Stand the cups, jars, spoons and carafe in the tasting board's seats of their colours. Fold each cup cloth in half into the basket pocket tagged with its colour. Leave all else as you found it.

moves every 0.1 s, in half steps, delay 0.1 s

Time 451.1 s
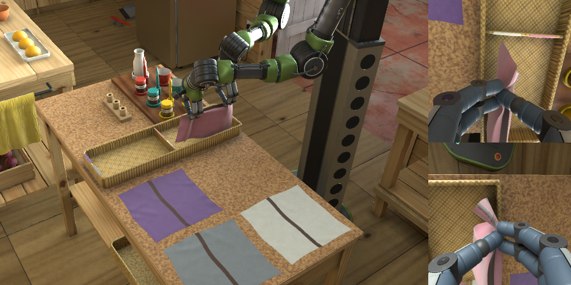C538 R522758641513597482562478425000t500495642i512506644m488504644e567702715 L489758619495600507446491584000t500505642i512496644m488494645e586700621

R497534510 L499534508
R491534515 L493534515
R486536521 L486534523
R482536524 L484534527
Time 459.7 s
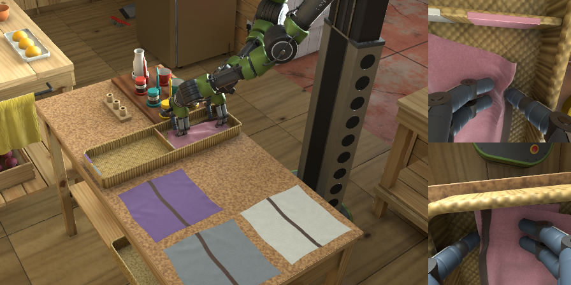C538 R512791661501600498557497418045t500469646i512531647m488530647e565702715 L476791641494600505445493583015t500517646i512485646m488485646e562689626

Rt500508498i500494499m500494499
Rt500516495i500488497m500488497
Rt500521493i500483495m500483496
Rt500517494i500486496 Lt500501500
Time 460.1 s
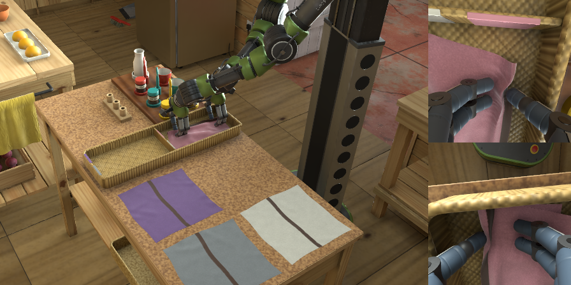C538 R512791661501600498557497418026t500480643i512522645m488522645e565702715 L476791641494600505445493583015t500517645i512485646m488485646e562689626

Rt500510498i500490498m500491498
Rt500489506i500507504m500507503
Rm500508504
hold
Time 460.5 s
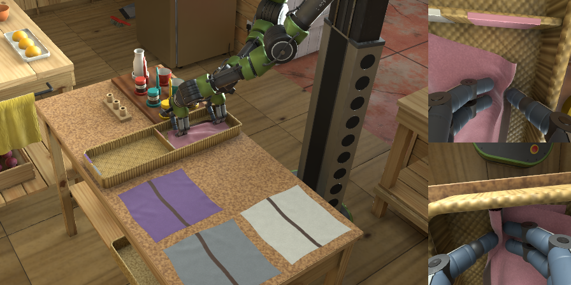C538 R512791661501600498557497418012t500486642i512515645m488516644e565702715 L476791640494600505445493583015t500517645i512485646m488485646e562689626

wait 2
R502500500m500501500 L502500502
R502502500 L502502500
R500504500 L502504500
hold
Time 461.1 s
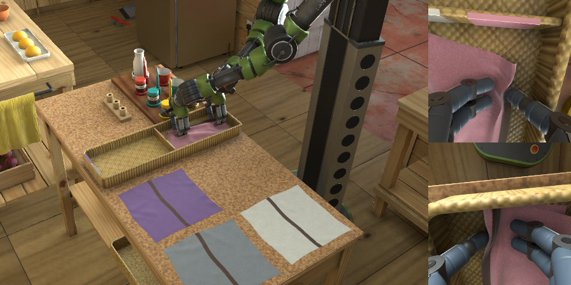C538 R512791661501600498557497418025t500478645i512521647m488521647e565702715 L476791641494600505445493583015t500517645i512485646m488485646e562689626

hold
Lm500499501
hold
Rt500502500i500498500m500498500 Lm500498501
Rt500507498i500494498m500494498 Lt500501501
Rt500515495i500488496m500488496
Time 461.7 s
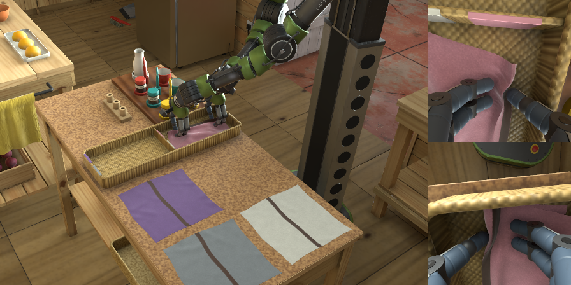C538 R512791661501600498557497418025t500479645i512521647m488521647e565702714 L476791640494600505445493583015t500517645i512485646m488485646e561688626

Rt500519492i500484495m500485495
Rt500513495i500489497m500489497
Rt500489504i500508503m500508503 Lt500501500i500499501m500497502
Rt500487506i500509504m500509504 Lt500496499i500501500m500500501
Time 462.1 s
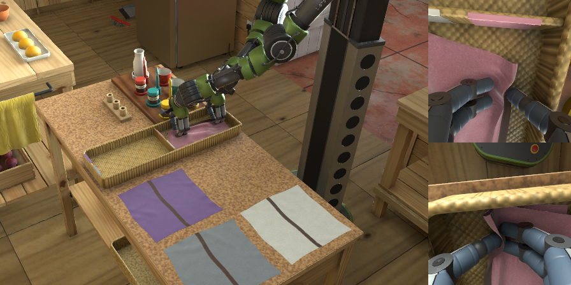C538 R512792661501600498557497418000t500495639i512507643m488508643e564702714 L476791640494600505445493583015t500517646i512485646m488485646e561689626

Rt500488506i500509504 Lt500491497i500505499m500505499
Rt500496502i500504502 Lt500486494i500509497m500509497
Rm500502501
Rt500498502i500502501m500501501 Lt500495498i500504499m500504499
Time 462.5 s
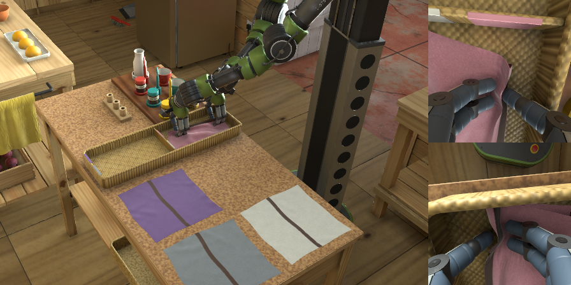C538 R512791661501600497557497418014t500484645i512515646m488516646e565702714 L476791640494600505445493583004t500509643i512489645m488489645e561688626

Rt500497502 Lt500500501i500501500m500501500
Rt500501500i500499500m500499500 Lt500497499i500503499m500504499
Rt500507497i500493498m500493498 Lt500494498i500505498m500505498
Rt500513495i500488496m500489496 L502500500t500489495i500510496m500510496
Rt500518491i500485494m500485494 Lt500487493i500511495m500512495
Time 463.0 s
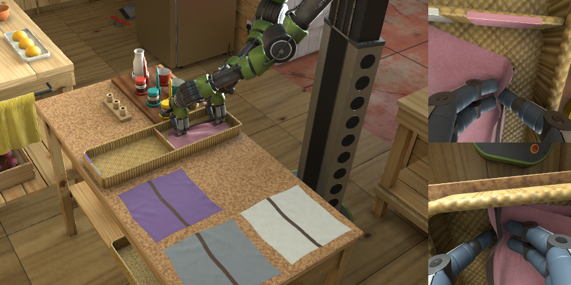C538 R512791661501600498557497418012t500486645i512514646m488515646e565702714 L476791640494600505445493583000t500507642i512491645m488491645e561688626

Rt500515493i500487495m500487495 Lt500487493i500512495
Ri500490496
hold
Rt500511495m500490496
Ri500490496
Rt500512494
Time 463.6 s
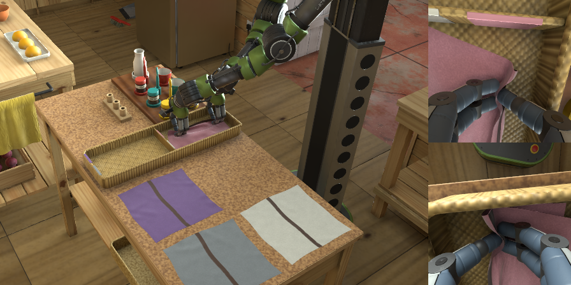C538 R512792661501600498557497418000t500495641i512506644m488507644e565702714 L476791640494600505445493583000t500506642i512491645m488492644e561688626

hold
Rm500489496
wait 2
Ri500489495
Rt500513494
Rm500489495 L504498500
hold
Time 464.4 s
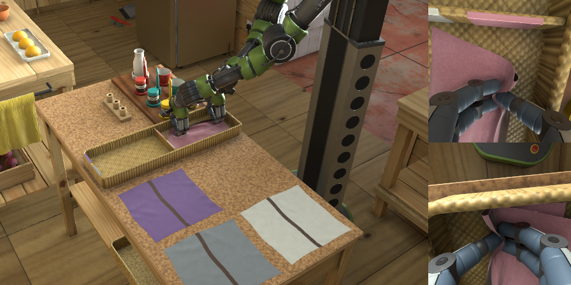C538 R512792661501600498557497418000t500495642i512506644m488507645e565702714 L476792640494600505445493583000t500504641i512493644m488493644e561688626

hold
Lt500488494m500510496
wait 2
R502490500498498500500 L505488494
R504476498496498498500 L509476489502500500500m500511495
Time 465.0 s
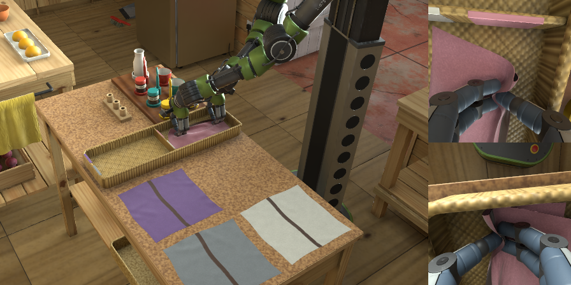C538 R512792661501600498557497418000t500495642i512506644m488507645e565702714 L476792640494600505445493583000t500504641i512493644m488493644e561689626

R504462496492498497500 L512462483504500500500
R505452492492496495500 L514452481
R505446492490496495500 L516444479504500500500
R507442491490496495500 L516440479504500500500
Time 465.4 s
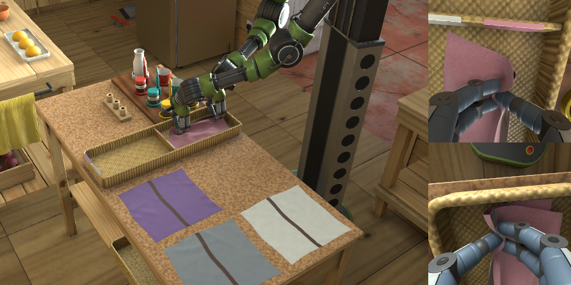C538 R512786660503600494558493419000t500495642i512506644m488507645e566702717 L478786638494600506445491583000t500504641i512493644m488493644e567692625

R507440489490498495500 L516440479
R509440485490498495500 L514442477
R512442483490498495500 L514442477502500500500
R514442481490498497500 L514440473
